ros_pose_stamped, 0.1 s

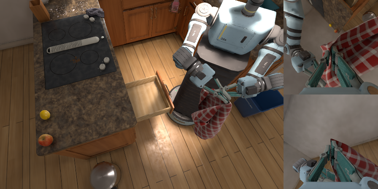R 556 12 1433, 34 92 -18, 68 -37 -63, 2. L 485 8 1344, 52 -81 -26, 46 53 -71, 6. Camera 923 -159 1970, -39 -20 -90, -45 89 0
right_pose: {position: {x: 0.5555, y: 0.0123, z: 1.4327}, orientation: {x: -0.742, y: -0.200, z: -0.368, w: 0.524}}
right_gripper: {position: 0.0022}
left_pose: {position: {x: 0.4854, y: 0.0083, z: 1.3439}, orientation: {x: 0.067, y: 0.792, z: -0.480, w: 0.372}}
left_gripper: {position: 0.0058}

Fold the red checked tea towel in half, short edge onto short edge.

right_pose: {position: {x: 0.5558, y: 0.0125, z: 1.4337}, orientation: {x: -0.741, y: -0.199, z: -0.368, w: 0.525}}
right_gripper: {position: 0.0000}
left_pose: {position: {x: 0.4808, y: 0.0069, z: 1.3376}, orientation: {x: 0.067, y: 0.789, z: -0.487, w: 0.368}}
left_gripper: {position: 0.0067}
